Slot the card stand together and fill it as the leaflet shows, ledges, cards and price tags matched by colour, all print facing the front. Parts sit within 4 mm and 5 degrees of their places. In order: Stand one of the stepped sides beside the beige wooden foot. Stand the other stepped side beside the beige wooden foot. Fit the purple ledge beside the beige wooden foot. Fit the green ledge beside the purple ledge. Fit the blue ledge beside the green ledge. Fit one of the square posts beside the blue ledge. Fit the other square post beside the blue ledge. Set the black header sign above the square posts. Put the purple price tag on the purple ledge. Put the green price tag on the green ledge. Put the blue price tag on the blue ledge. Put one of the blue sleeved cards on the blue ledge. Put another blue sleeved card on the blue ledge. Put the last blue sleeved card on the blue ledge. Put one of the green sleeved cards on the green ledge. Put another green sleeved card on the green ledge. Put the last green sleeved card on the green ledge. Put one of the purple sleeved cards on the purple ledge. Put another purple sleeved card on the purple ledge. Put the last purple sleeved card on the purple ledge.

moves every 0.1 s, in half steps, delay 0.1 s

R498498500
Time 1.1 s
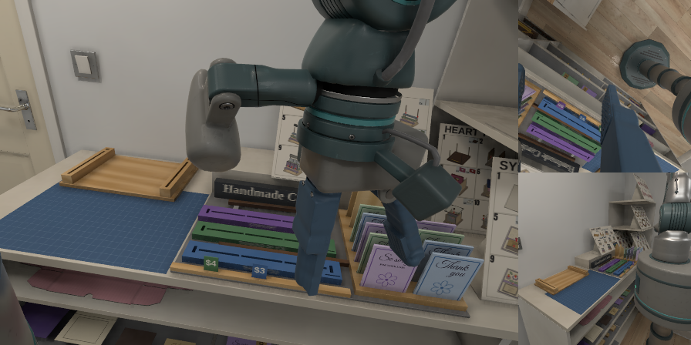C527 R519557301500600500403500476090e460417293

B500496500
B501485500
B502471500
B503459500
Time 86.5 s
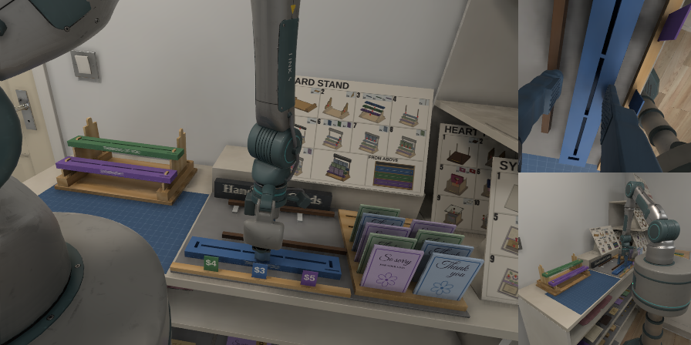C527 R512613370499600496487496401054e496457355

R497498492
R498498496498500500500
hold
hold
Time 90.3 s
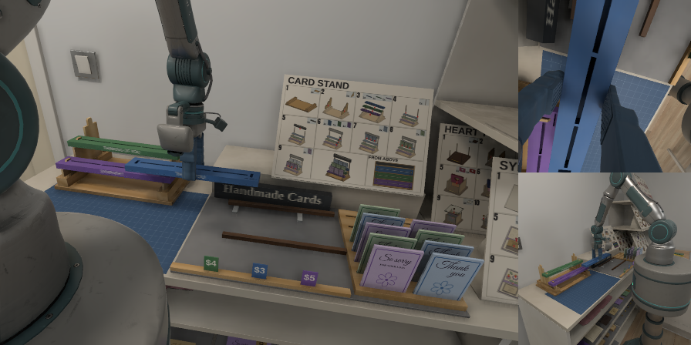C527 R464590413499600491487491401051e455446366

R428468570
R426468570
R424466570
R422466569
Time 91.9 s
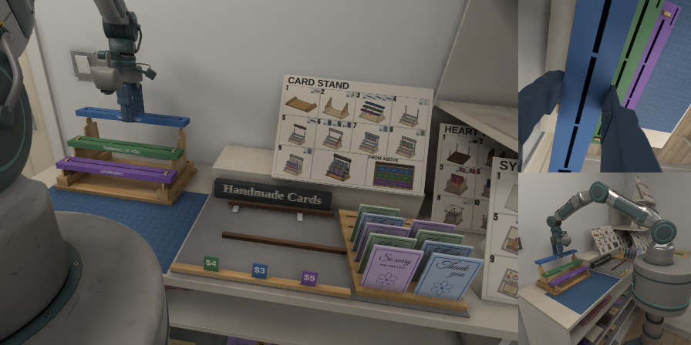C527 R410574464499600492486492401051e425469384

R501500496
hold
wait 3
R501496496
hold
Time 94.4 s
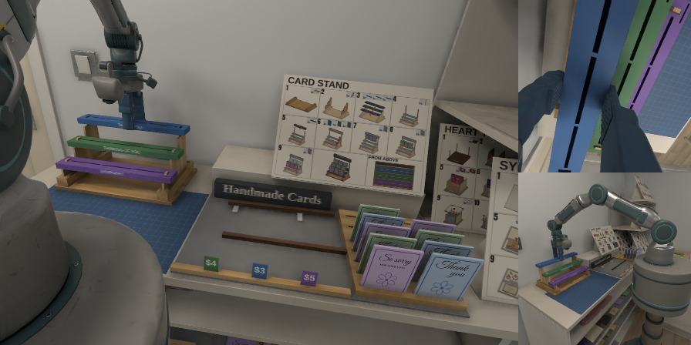C527 R410580464499600492486492401051e425471386

R500508498
R500508498
R500506498
R499496496
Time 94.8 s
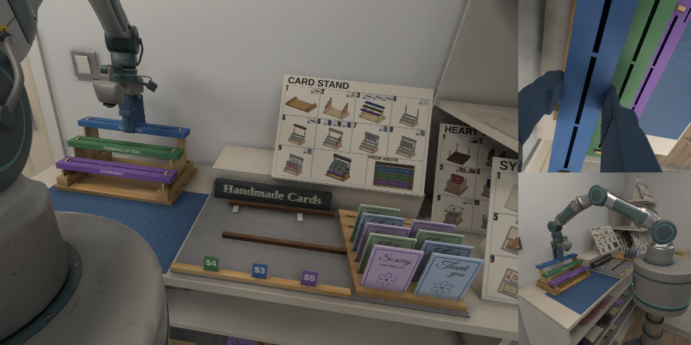C527 R410582464499600492486492401051e425473386

hold
R500496498
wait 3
R502498498500500500514
R502498498500500500507
hold
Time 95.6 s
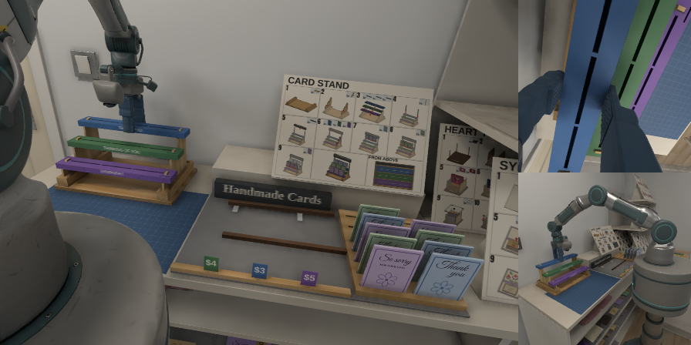C527 R410582464499600492486492401051e425473386

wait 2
R499498496
R499496494
R499482494
R501464494500500500460
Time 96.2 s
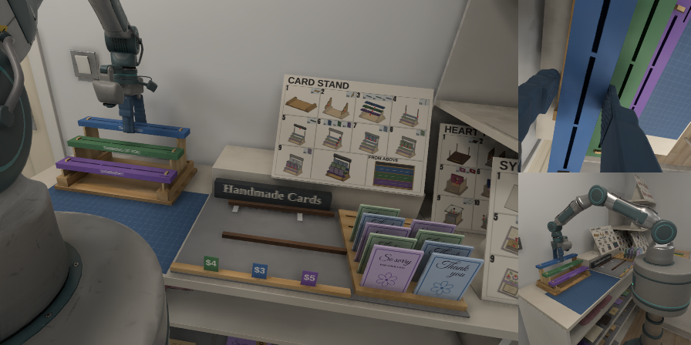C527 R410583464499600492486492401058e425473386

R510460486500500498460
R523468475499500496460
R540484456499500492461
R558498439500498486500
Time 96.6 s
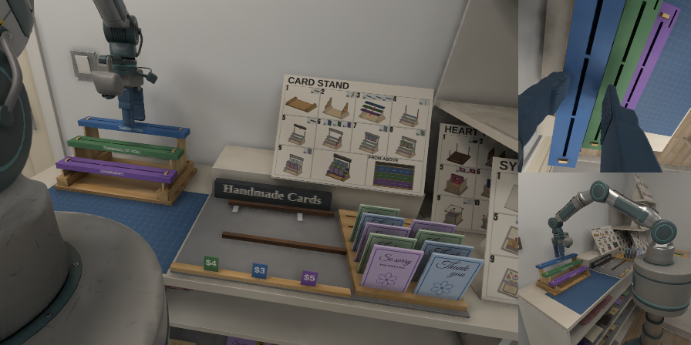C527 R412576461500600492486492401035e426467383

R569512428500498482500
R573522424499500478500
R571526426497500476500
R569526428497498474500
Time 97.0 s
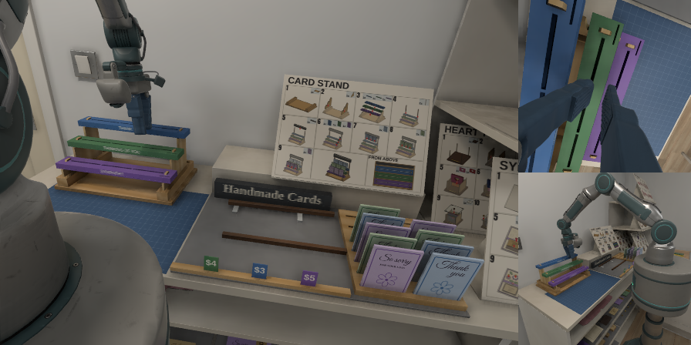C527 R427578447513599492486494401016e429457377

R573526426498498472500
R575526420498498470500
R576524418498498470500
R575520420498500468500
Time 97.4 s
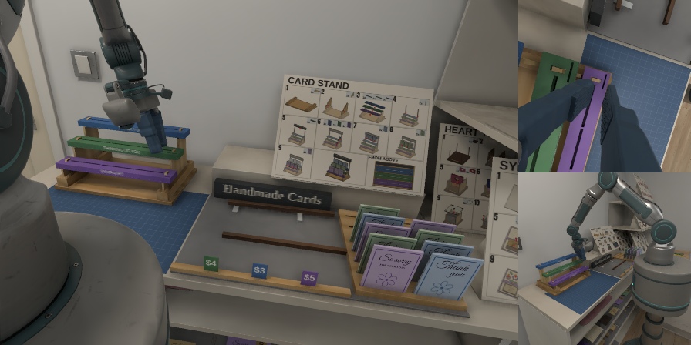C527 R442585431532594491486495401016e430453373

R575518423498500468500
R575522424498498468500
R578526426498498468500
R576528430498500470500
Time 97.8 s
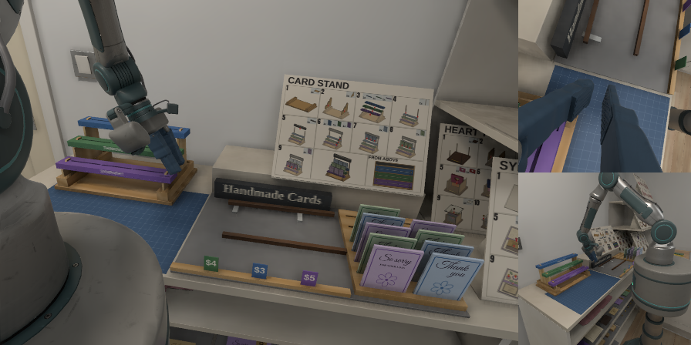C527 R459590414552585490486497401016e431452373

R577530435498500470500
R579534436497498472500
R583538441497498474500
R586542446499500476500
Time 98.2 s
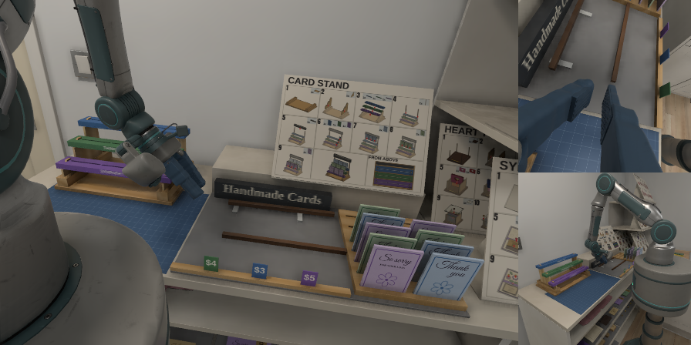C527 R474596402567574490487498401016e434459379

R582542457500500478500
R573538469500498482500
R560532481500498486500
R547526486501500490500
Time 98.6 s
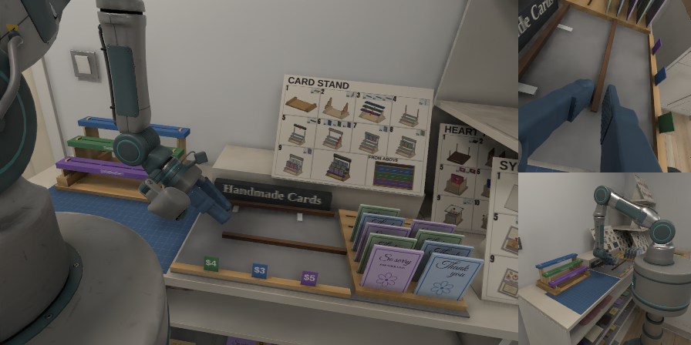C527 R493606391578561489487499401016e442472387

R531518492
R518510496
R508504497
hold
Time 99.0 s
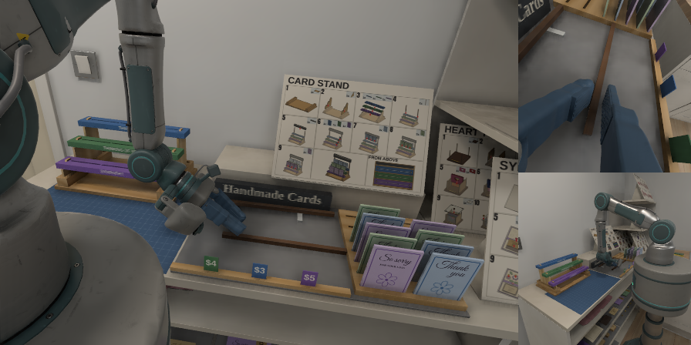C527 R501611389581558489487500401016e448479390

R500498498
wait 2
R504502498
R512508496
R518512496
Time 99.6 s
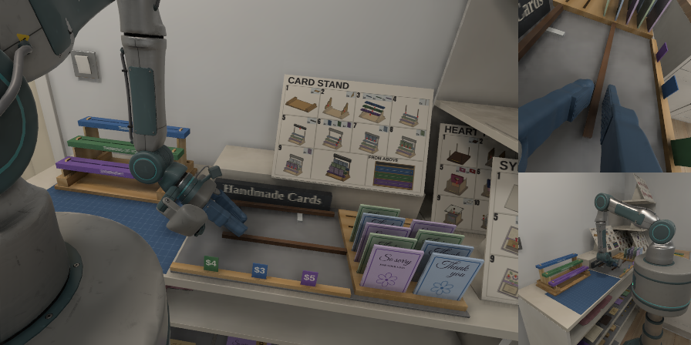C527 R502611389581558490487500401016e449479390

R520514497
R520514497
R520510495
R512506497
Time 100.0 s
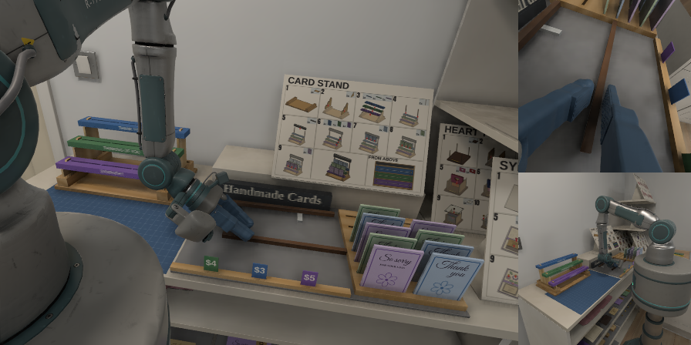C527 R507615389581558489487500401016e453483391

R504500498
hold
R498498498500500498484
hold
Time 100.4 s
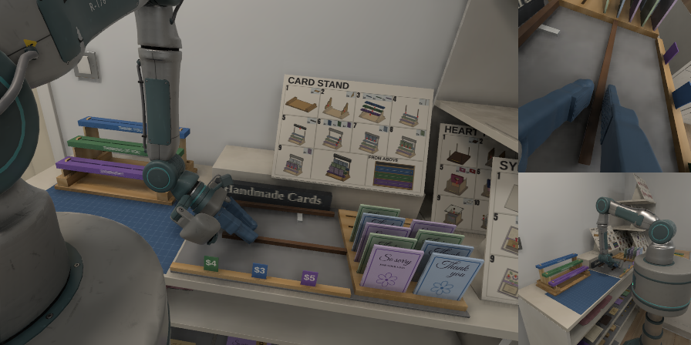C527 R508616389581558490487500401016e455484391

hold
R500496498
hold
hold
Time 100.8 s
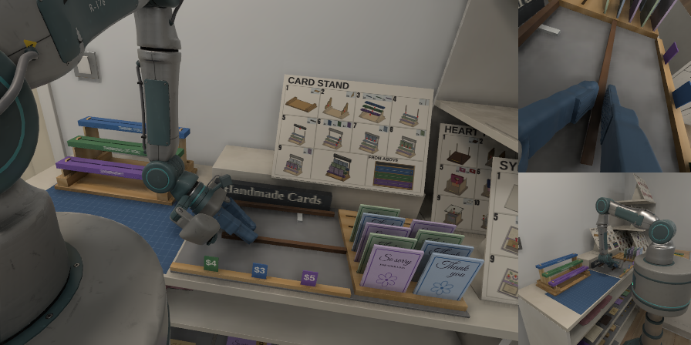C527 R508616389581557489487500401010e455484392

R498486496
R496472499500500502500
R488450503500500504500
R477430511501500508500
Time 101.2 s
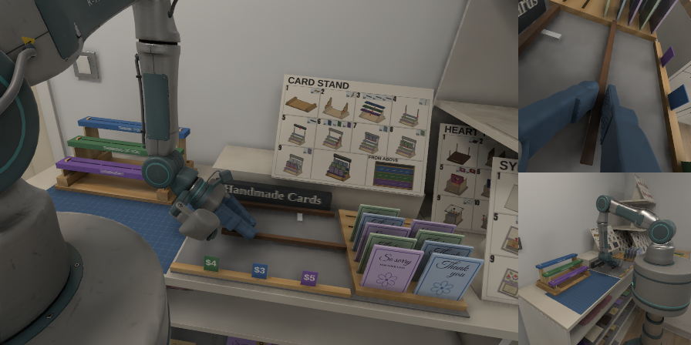C527 R508612389581558490487500401010e454481390

R461418525501500512500
R448416537502500514500
R441420543502500514500
R439424544502502516500
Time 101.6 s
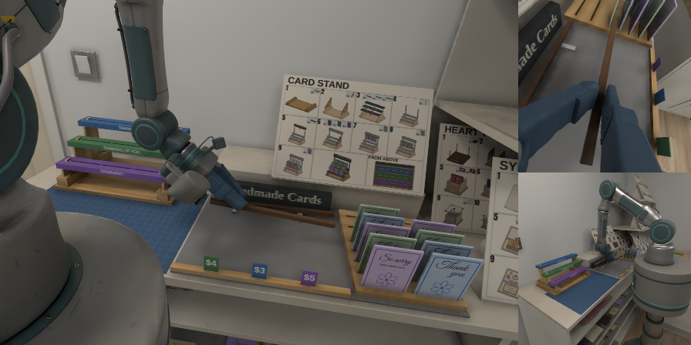C527 R499595396575565491488500401010e449463381

R437426546502502520500
R433426549502500520500
R432428549503500522500
R430430549503500522500
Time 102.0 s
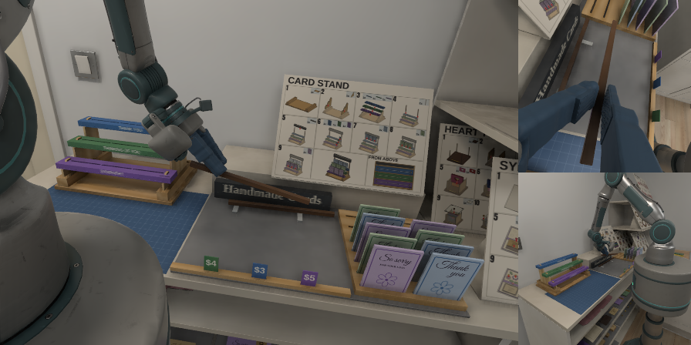C527 R485579406565575492488500401010e442448369

R430430549503500524500
R429428547503500524500
R429428547503502526500
R428430549503502526500
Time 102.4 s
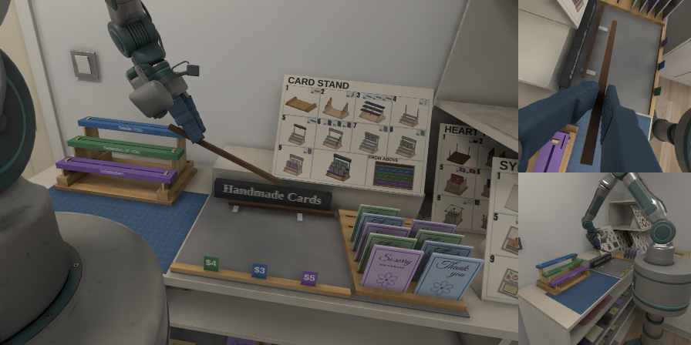C527 R470564417551585493487500401010e438439359

R428432554503500526500
R429434556503500526500
R429434556504500528500
R426434554504500528500
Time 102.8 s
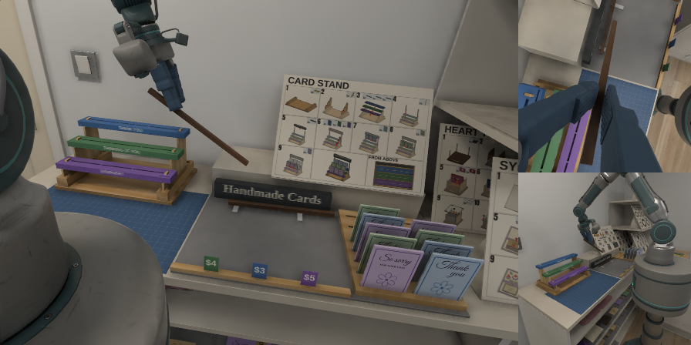C527 R454550429534594495487499401010e437435354

R425438556504500528500
R423442556504500528500
R421444557504500530500
R419446557504500530500
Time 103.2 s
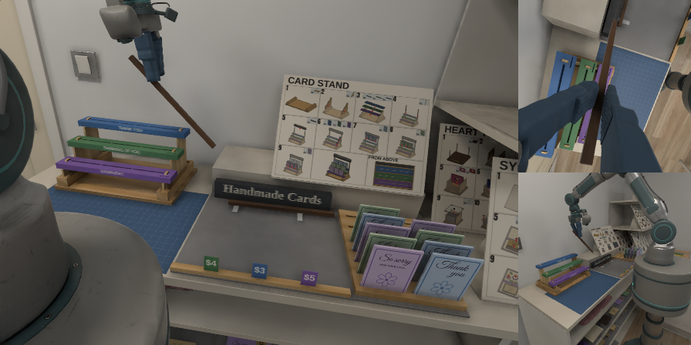C527 R438537441515599497487499401010e435436355

R417452559504500528500
R415456559504500528500
R415458561504500528500
R417458563506502528500
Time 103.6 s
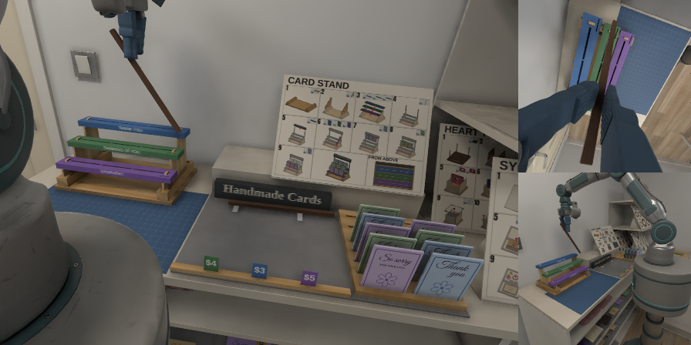C527 R420526454494600499487499401010e433440361

R417458563506502528500
R416460564503500526500
R414468564504500526500
R412478562503500526500
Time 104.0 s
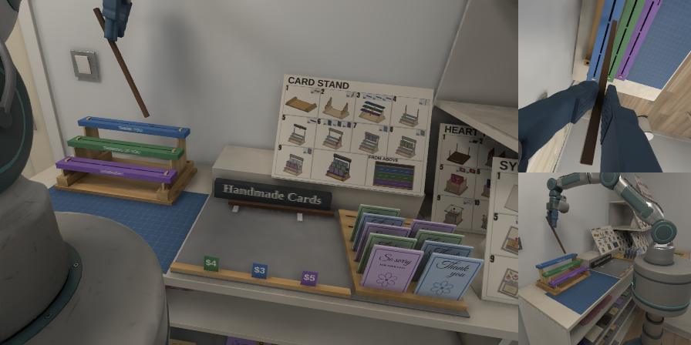C527 R402517469476597502487498401010e430450371

R417492556503500522500
R424504553503500520500
R433526545503502520500
R445554538503502520500
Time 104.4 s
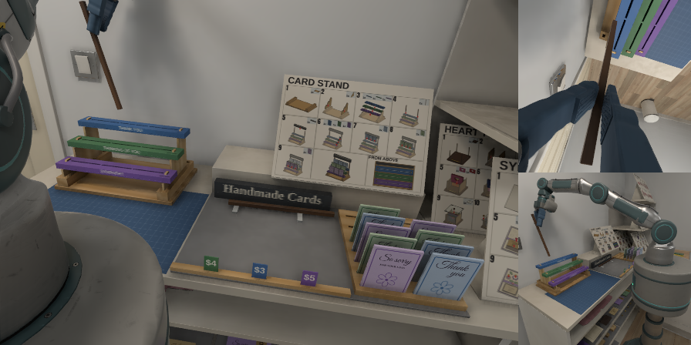C527 R385516482462592503487498401010e426470385

R459574524504500518500
R479584505504500516500
R493584493502502516500
R501584494502502514500
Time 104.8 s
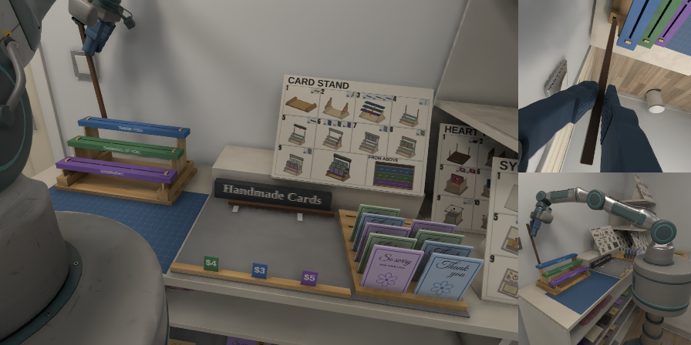C527 R377533486450587505487498401010e425478389

R504584499501500510500
R502572500501500508500
R497554496501500506500
R499534494
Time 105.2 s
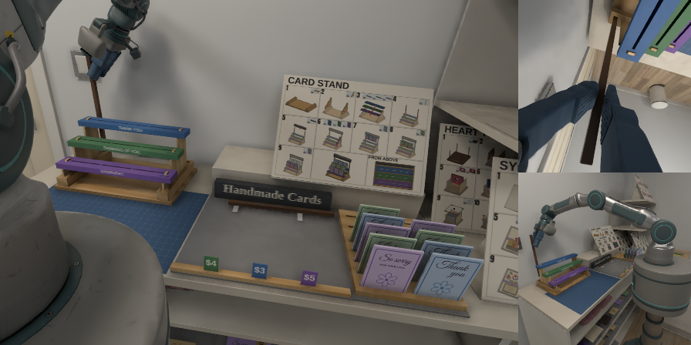C527 R378549487444583506487498401010e427478389

R499518496
R499506496
R499500496
hold
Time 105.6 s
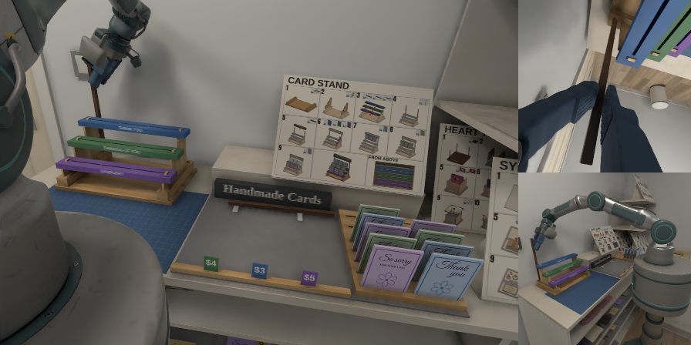C527 R377554486443582506487498401010e427480390

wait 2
R499500496
R499504496
R497504496
R497504496
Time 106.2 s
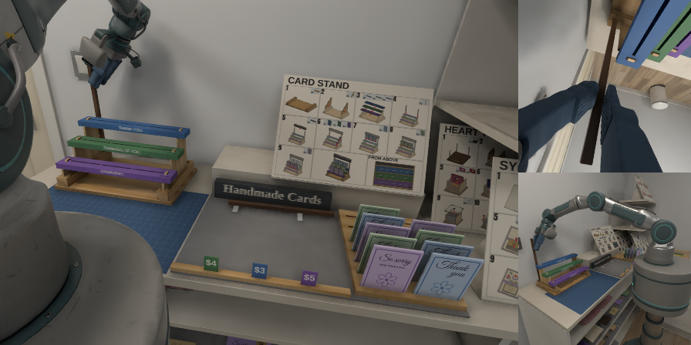C527 R377554486444582506487498401010e427480390

R499504496
R499504496
R501504496
R501506496
